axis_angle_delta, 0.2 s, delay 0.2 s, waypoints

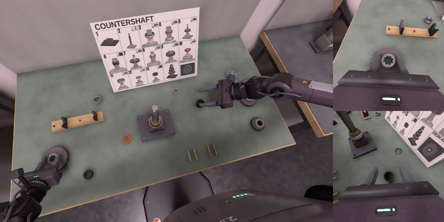R 471 -165 923, 30 70 -65, 92 -39 0, 62. L 380 492 881, 76 -2 -65, -3 -100 0, 41. Base. Camera 222 103 1577, 33 -13 -94, -26 -96 5

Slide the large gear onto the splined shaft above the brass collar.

right position: -0.1 -0.1 0.1; rotation: 0.66 -0.74 -0.13 0.1; gripper: 7.2
left position: 1.0 -1.9 5.4; rotation: -0.01 -0.14 -0.99 5.3; gripper: 3.1
base: 0.0 0.0 0.0
